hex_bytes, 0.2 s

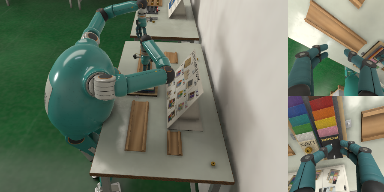R 20 887 1294, 0 100 0, 23 0 97, 19, tips 0 -18 146, 12 18 147, -12 18 146. L -8 770 1578, 0 100 0, 44 0 -90, 40, tips 0 29 145, 12 -28 146, -12 -28 146. Base. Camera 1813, 1 64 77, 100 -1 0

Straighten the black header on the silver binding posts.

7ED7CA7FC8017FF98EDBB800800800800800800800801800800800800800800800AF9800800800800800800800800800800800800
